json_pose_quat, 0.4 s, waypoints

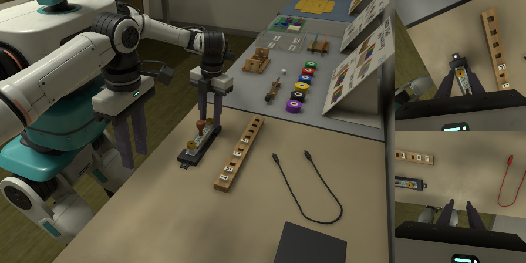R 355 -189 188, 0 0 -100, -7 -100 -1, 39. L 392 197 50, -1 0 -100, 96 -26 -1, 41. Base. Camera 664 -628 613, -29 77 -57, 93 36 0
{"right": {"position": [0.355, -0.189, 0.188], "rotation": [0.002, -0.999, 0.037, -0.001], "gripper": 0.039}, "left": {"position": [0.392, 0.197, 0.050], "rotation": [0.002, -0.795, -0.607, 0.005], "gripper": 0.041}, "base": [0.000, 0.000, 0.000]}

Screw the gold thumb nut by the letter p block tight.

{"left": {"position": [0.391, 0.197, 0.050], "rotation": [0.001, -0.796, -0.605, 0.002], "gripper": 0.034}}
